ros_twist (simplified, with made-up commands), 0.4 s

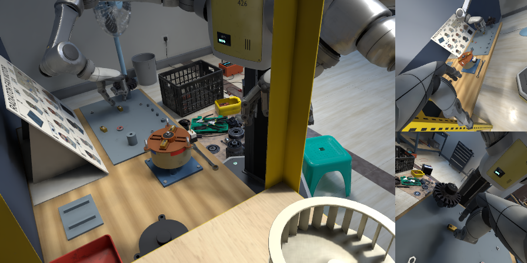R 491 -221 44, -8 2 -100, -97 21 9, 12, tips 15 31 134, 16 71 136, 7 47 80, -11 43 71. L 438 390 187, 0 0 -100, -61 79 0, 104, tips 9 10 133, 26 -112 134, 7 -112 135, -11 -43 71. Base. Camera 930 704 553, -53 -63 -56, -72 69 -8

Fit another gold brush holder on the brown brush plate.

right_twist: {linear: {x: -0.004, y: -0.003, z: -0.014}, angular: {x: 0.00, y: 0.00, z: 0.02}}
right_gripper: {position: 0.012}
right_thumb: {thumb_x: 0.000, thumb_y: 0.000, thumb_z: 0.000}
right_index: {index_x: 0.000, index_y: 0.000, index_z: 0.000}
right_middle: {middle_x: 0.000, middle_y: 0.000, middle_z: 0.000}
right_ring: {ring_x: 0.000, ring_y: 0.000, ring_z: 0.000}
left_twist: {linear: {x: 0.000, y: 0.000, z: 0.000}, angular: {x: 0.00, y: 0.00, z: 0.00}}
left_gripper: {position: 0.103}
left_thumb: {thumb_x: 0.000, thumb_y: 0.000, thumb_z: 0.000}
left_index: {index_x: 0.000, index_y: 0.000, index_z: 0.000}
left_middle: {middle_x: 0.000, middle_y: 0.000, middle_z: 0.000}
left_ring: {ring_x: 0.000, ring_y: 0.000, ring_z: 0.000}
cmd_vel: {linear: {x: 0.000, y: 0.000}, angular: {z: 0.000}}
